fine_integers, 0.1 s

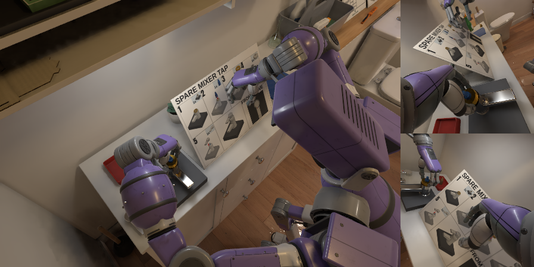R 447 -157 216, 0 0 -100, 99 14 0, 38, tips 15 20 125, 24 73 125, 6 73 126, -10 41 66. L 580 103 120, 0 0 -100, 0 100 0, 36, tips 15 -21 124, 24 -72 125, 7 -72 125, -10 -43 55. Camera 308 401 825, 27 -51 -82, -89 -45 -2
44708,-15716,21554,-20608,-23700,-30,3822,1513,2000,12467,2405,7332,12524,600,7312,12559,-983,4055,6572,58007,10324,11970,-3,31383,-39,3609,1468,-2098,12421,2412,-7230,12528,652,-7185,12500,-1041,-4319,5541

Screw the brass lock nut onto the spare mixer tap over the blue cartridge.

44719,-15690,21549,-20609,-23698,-24,3817,1521,1965,12382,2402,7336,12522,597,7308,12562,-986,4054,6582,58105,10358,11971,-211,31382,-38,3736,1470,-1996,12421,2406,-7338,12530,652,-7290,12503,-1036,-4238,5584
